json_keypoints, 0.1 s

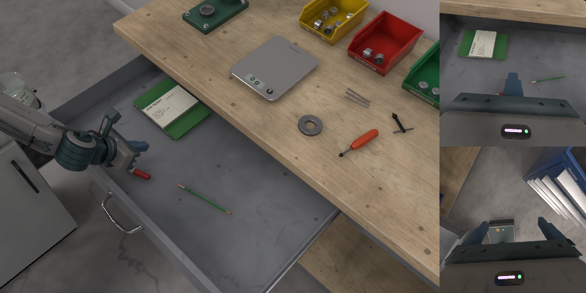R 725 -239 337, 0 0 -100, 0 -100 0, 110. L 288 519 149, 51 51 -69, 71 -71 0, 0. Camera 480 -46 993, 0 56 -83, 100 0 0
{"right": {"points": [725.2, -238.6, 456.9, 725.2, -173.8, 336.8, 725.1, -303.8, 337.0]}, "left": {"points": [226.6, 457.0, 231.9, 294.7, 511.6, 149.0, 280.5, 525.8, 149.1]}}

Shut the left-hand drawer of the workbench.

{"right": {"points": [724.9, -239.1, 457.0, 725.1, -174.1, 337.0, 725.0, -304.1, 337.0]}, "left": {"points": [197.6, 392.1, 236.2, 268.2, 448.1, 156.4, 254.1, 462.2, 156.3]}}
